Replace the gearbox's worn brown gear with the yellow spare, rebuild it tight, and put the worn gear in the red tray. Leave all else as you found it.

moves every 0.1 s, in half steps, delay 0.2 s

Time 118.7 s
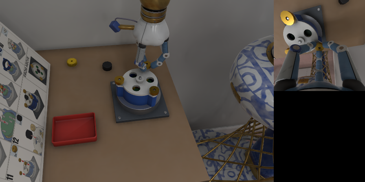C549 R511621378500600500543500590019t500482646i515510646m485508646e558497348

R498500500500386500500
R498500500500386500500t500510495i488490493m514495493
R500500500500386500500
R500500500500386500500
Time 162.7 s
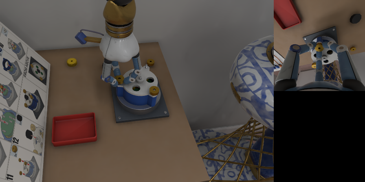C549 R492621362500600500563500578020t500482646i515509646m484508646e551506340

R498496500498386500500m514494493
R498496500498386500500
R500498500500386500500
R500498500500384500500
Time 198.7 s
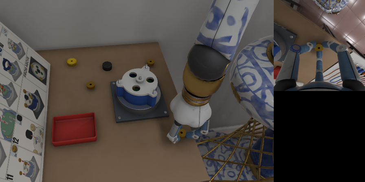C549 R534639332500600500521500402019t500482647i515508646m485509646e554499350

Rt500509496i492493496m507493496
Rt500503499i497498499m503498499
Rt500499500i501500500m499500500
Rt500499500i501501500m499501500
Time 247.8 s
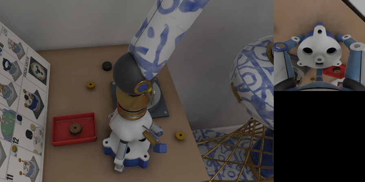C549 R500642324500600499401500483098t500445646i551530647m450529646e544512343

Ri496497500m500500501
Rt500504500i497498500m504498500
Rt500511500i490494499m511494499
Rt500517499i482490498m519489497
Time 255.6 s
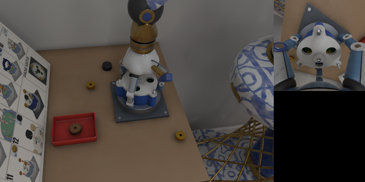C549 R506633364500600500401500483107t500438647i553531647m447531647e550501366

hold
R500478502500496500500
R502454502500490500500
R502434500500470500500
R502426498500450500500
R508434490500448498500
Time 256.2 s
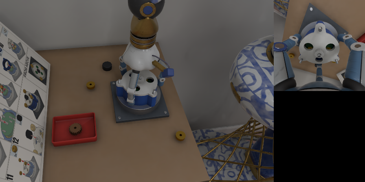C549 R506628365500600500402500479108t500438647i553531646m446531647e553498367

R519450478500452498500t500503500i497498500m502499500
R535464459500444500500t500509500i492496500m507496500
R552474440500436500500t500512500i489494500m510494500
R561486430502432498500i489494500m510494500
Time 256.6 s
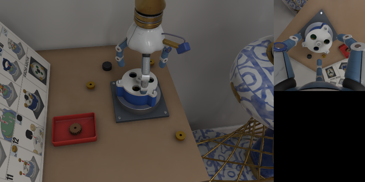C549 R508614362500600500417500444107t500439647i553531646m446531647e563490369

R562500426502428498500t500505500i490494500m510494500
R562516426500428498500t500503500i490494500m511494500
R559532431500428498500t500504500i490494500m511494500
R549552443500428498500t500509500i490494500m511494500
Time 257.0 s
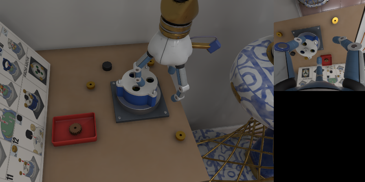C549 R521610347499600501457500410081t500450647i540524646m458524647e571486366

R539568455500430498500t500512500i490494500m511494500
R525572471498438498500t500512500i491494500m510494500
R514568485498448500500t500512500i496497500m505497500
R505550493500468500500t500503500
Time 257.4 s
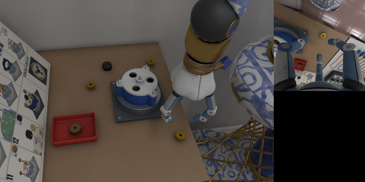C549 R532621334500600501511501401055t500459647i529517647m471517647e566489360

R502526498500490500500t500511496i485492494m515492494
R500510502t500503500i498499500m502499500
R500502502t500507498i493496497m508496497
Rt500519493i480488488m520488488
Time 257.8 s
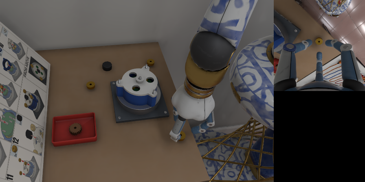C549 R534632332501600500536500407041t500469647i524514646m476514647e557495356

Rt500499501i503502501m497502501
Rt500494503i510506505m489506505
hold
hold
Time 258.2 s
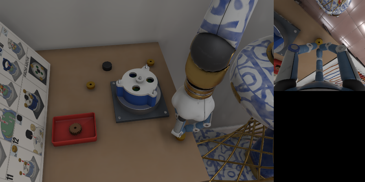C549 R534633332500600500536500407006t500484642i508504640m493504640e557495356

hold
R498516500
R498530500
R498532500
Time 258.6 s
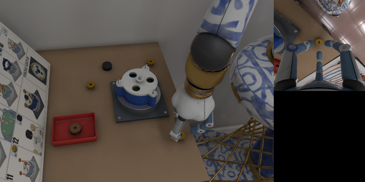C549 R534633332500600500536500407034t500474646i522512647m478513647e557495356

R500526500
R500520502
R500514500
R500508500
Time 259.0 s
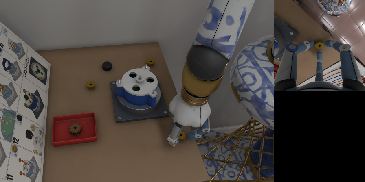C549 R533639332500600500535500407035t500474646i522513647m478513647e553500352

hold
hold
Rt500502500i498499500m503499500
Rt500504500i496498500m505497500
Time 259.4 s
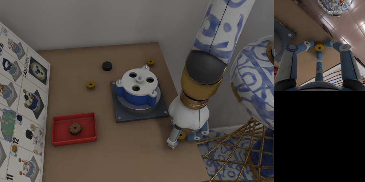C549 R533642332500600500535500406035t500474646i522513647m478513647e551501351

Rt500504500i496497500
Rt500504500i496497500m505497500
Rt500504500i495497500m505497500
Rt500504500m505497500
Rt500501500i498499499m501499499
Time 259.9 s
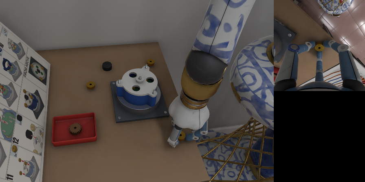C549 R533642332500600500535500407025t500479646i518510647m483510647e552501351

Rt500504498i493497496m506496496
Rt500508496i488494494m511493494
Rt500511495i486492493m514492493
Ri487492493
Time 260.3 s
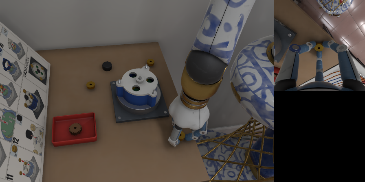C549 R533642332500600500535500407022t500480647i517509647m484509647e552501351

hold
hold
R500476502500484500500
R499450504500464500500
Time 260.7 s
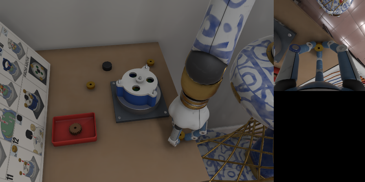C549 R533642332500600500535500407019t500481646i515509646m486508646e551501351

R490432514500434500500
R480424524500406500500
R470428538502394498500
R462436547502390498500
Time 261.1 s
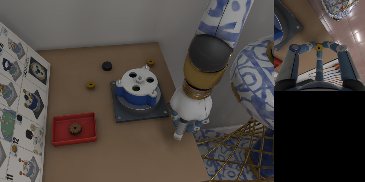C549 R532632333500600500561500421019t500481646i515508646m486508646e556495360

R452448553500390498500
R449462558500392498500
R452480559500400498500
R458496550500418498500m511491493
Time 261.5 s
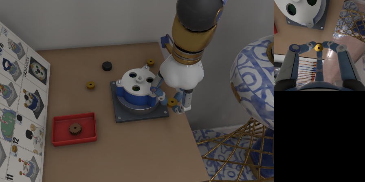C549 R524617343500600500600500491019t500481646i515508646m486508646e562492380

R475510529500448500500
R492518510500476500500
hold
Ri489492494
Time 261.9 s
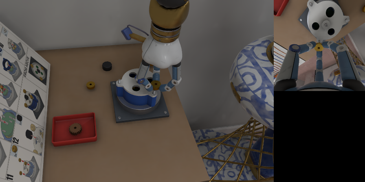C549 R516615353500600499588500548019t500481646i515508646m486508646e560497394

R500500500
hold
R500500500
hold
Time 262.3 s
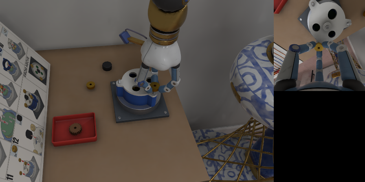C549 R515617353500600499585500553019t500481646i515508646m486508646e558498394

hold
hold
R502500500502498502500
R502504500
R500506500
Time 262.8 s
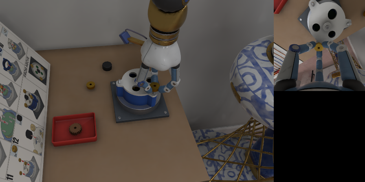C549 R515617353500600500585500553019t500481646i516508646m486508646e558498394

R500508502
R500508502
R500508500
R500508500
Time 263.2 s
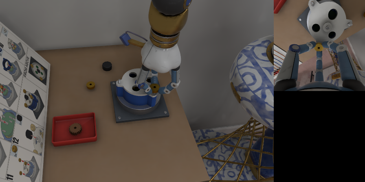C549 R515619353500600500584500554019t500481646i516508646m486508646e558499393

R500506500
hold
Rt500511495m510491494
hold
hold
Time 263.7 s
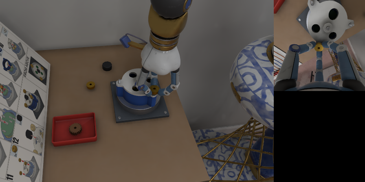C549 R515620353500600500584500554019t500481646i516508646m486508646e557499393

R500502500500550500500
R500502500500600500500
R498500500500614502500
R498500500500616502500
R498500500500616500500
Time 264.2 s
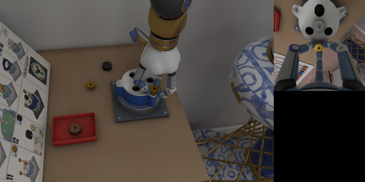C549 R515620353500600500600500508019t500481646i516508646m486508646e557498389

R498500502500616500500
R498500502500616502500
R498500502500616502500
R498500502500616500500
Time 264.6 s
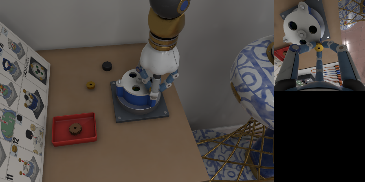C549 R515621353500600500569500428019t500481646i515508646m486508646e559494381

R499500504500618500500
R501500504500616500500
R501500504500616500500
R500500502500616500500m510489493
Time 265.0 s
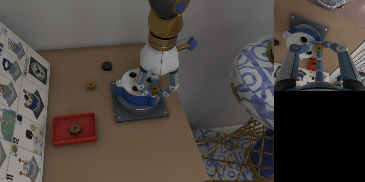C549 R515621353500600500488500401019t500482646i515509646m486509646e560492373

R500500502500616500500
R502500502500616500500
R502500502500614500500
R502500502500616500500
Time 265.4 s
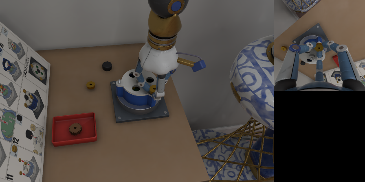C549 R515621353500600500415500447019t500481646i515509646m486509646e561491366

R502498502500616502500
R502498500500616502500
R502500500498616500500
R502500500498616500500
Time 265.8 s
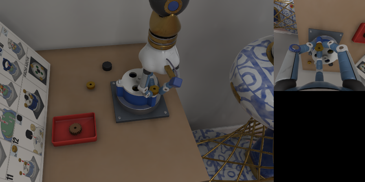C549 R515621354500600500405500533019t500481646i515509646m486509646e562491359

R502498500500614500500
R502500498500616500500
R502500498500614500500
R500498498500614500500
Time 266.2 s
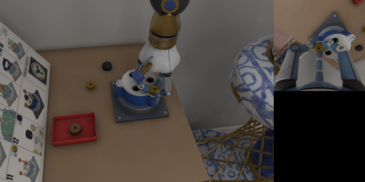C549 R515621354500600500456500590019t500481646i515508646m486508646e564491353

R500500498500616500500
R500500498500616500500
R500500498500616500500
R500500498500614500500
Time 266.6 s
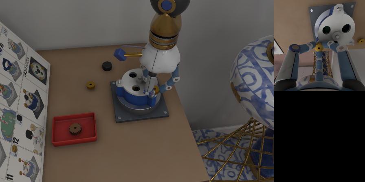C549 R515621354500600500552500585019t500481646i515509646m486508646e565493345

R498500500500614500500
R498498500500616500500
R498500500500608500500t500508497i492494496m508492496e507524448
R498500500500570500500t500503499i497498499m503497499
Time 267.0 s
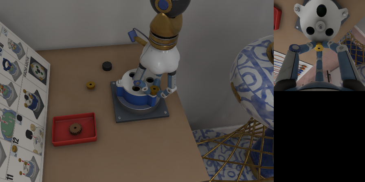C549 R515621354500600500597500524019t500481646i515509646m486508646e566496336

R498498500500522500500t500499500i501500500m499500500e503516471
R498500502500460500500t500499500i501500500m499500500
R500500500500408500500t500498499i501501499m498500499
R500500502500388500500t500497499i502500499m498501499
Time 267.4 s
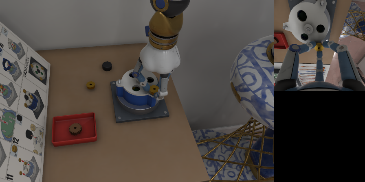C549 R515621354500600500596500472021t500480646i516509647m485510647e567500328

R500500500500384502500t500498500
R500500500500384502500
R500498500500384500500t500501500i501501500m499501500
R500498500500384500500t500501500i501501500m498501500
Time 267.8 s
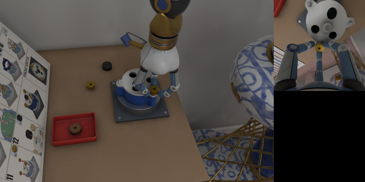C549 R515621354500600500582500558027t500477646i518510646m482510646e566496335

R500500500500384500500t500500501i501501501m498501501
R500500502500384500500t500499501i501501501
R500498500500384500500
R500498500500384500500
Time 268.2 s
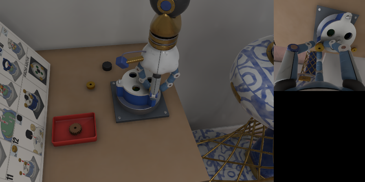C549 R515621354500600500506500600029t500478646i520511646m480511646e565493344

R500500500500386500500
R500500500500386500500
R500500500500386500500
R500500500500384500500
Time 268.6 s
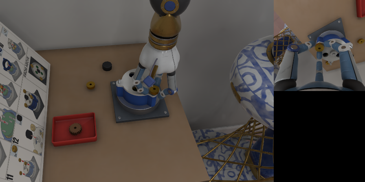C549 R515621353500600500426500567030t500477647i520512647m480512647e564492351

R500500500500386500500
R500498502500386498500
R500498500500384498500
R500500500500386500500
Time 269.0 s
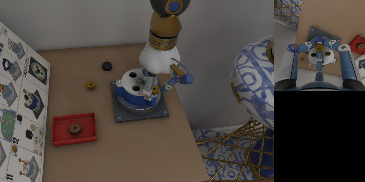C549 R515621353500600500401500484030t500477647i520512647m480512647e563491359

R500500500500386500500
R500500500500384500500
R498500500500384500500
R500500500502386500500
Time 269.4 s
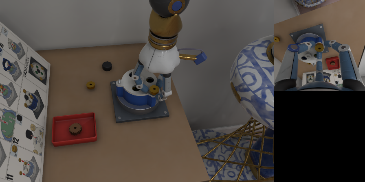C549 R515621353500600500451500413030t500477647i520512647m480512647e561491366

R502500500502386500500
R502500500500384498500
R500500500500386498500
R500500500500384500500
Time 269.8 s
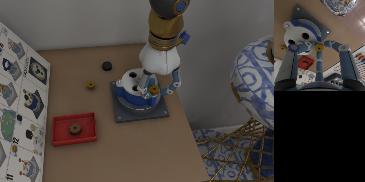C549 R515621353500600500538500407030t500477647i520512647m480512647e560492372

R500500500500384500500
R500500502500386500500
R500500500500386498500t500503500i497498500m503498500
R500500500500384498500t500505500i495497500m505497500
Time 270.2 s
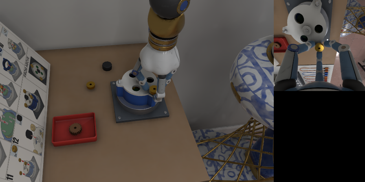C549 R515621353500600500596500472030t500477647i520512647m480512647e559494380

R500500500500392500500t500505500
R500500500500436500500t500505500i495497500m505497500
R500500502500478500500t500502499i497498498m504499498
Rt500506497i493494496m508496496
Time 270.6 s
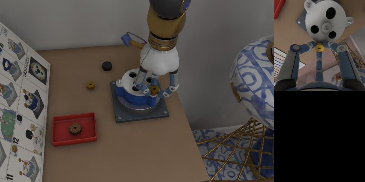C549 R515620353500600500589500545023t500481647i517510647m482510647e557497389

Rt500508496i491492494m511494494
R500500500500510500500
R500500500500550500500m510495495
R500500500500594500500
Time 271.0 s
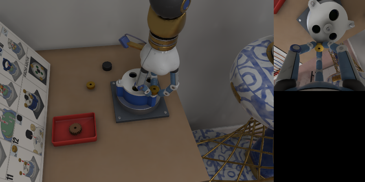C549 R515621353500600500585500553020t500482647i515510646m484509647e557498390

R500498500500612502500t500508496i491494495m509493495
R500498500500614502500t500510495i489493494m510492494
R500498500500614500500i488492493m512491493
R498498500500616500500t500511495i487492493
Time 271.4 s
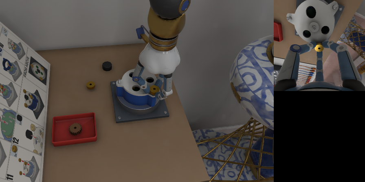C549 R515621353500600500600500497020t500482646i515509646m485510646e558495384

R498498500500614502500m512491493
R500498500500614502500
R500498500500616500500m511490493
R498498500500614500500
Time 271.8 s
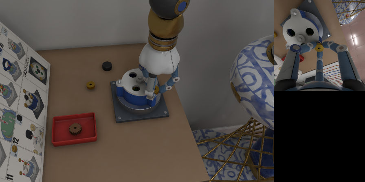C549 R515621353500600500551500414019t500482646i515509646m485510646e559493376

R500498502500614500500
R500498502500614500500
R500498500500614500500
R500498500500614502500
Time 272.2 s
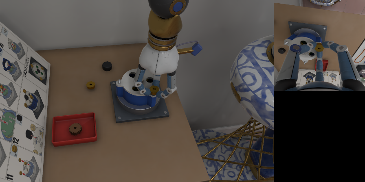C549 R515621353501600500465500406019t500482646i515509646m485509646e560492369

R500498500500616502500
R500498500500614500500
R500498500498614500500
R500498500498616500500
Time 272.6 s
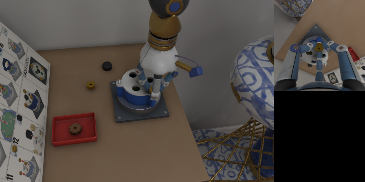C549 R515621353500600500405500468019t500482646i515509646m485509646e562491362

R500498500500616500500m511490494
R500498500500614500500
R502498500500614500500
R502498500500616500500
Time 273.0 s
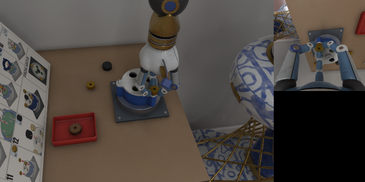C549 R515621353500600499410500544019t500482646i515509646m485509646e563491356

R502498500500616500500
R502498500500614500500
R502498498500614500500
R502498498500614500500i489491494m511489493
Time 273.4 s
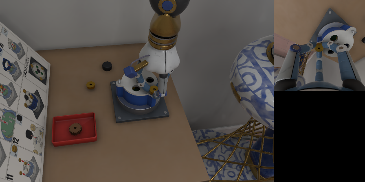C549 R515621354500600500488500599019t500482646i514509646m484509647e564492348

R500498498500614500500
R500498498500616498500
R500498498500616498500
R500500498500614500500
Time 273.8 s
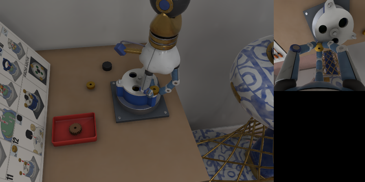C549 R515621354500600500570500572019t500482646i515509646m484509647e565494340

R500500498500614500500
R500498500500606498500t500509496i491493495m508492495
R500498500500570498500t500503499i497498499m503497499
R500498500502524500500t500499500i500501500m499500500
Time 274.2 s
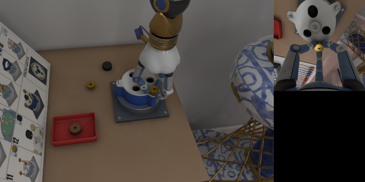C549 R515621354500600500600500492019t500482646i515509646m485509646e566498331

R500500500502460500500t500499500i501501500m498500500
R500500500500408500500t500498500m498500500
R500500500500388500500t500498500i502500500m498501500
R500500500500384502500t500497499i503501499m497502500
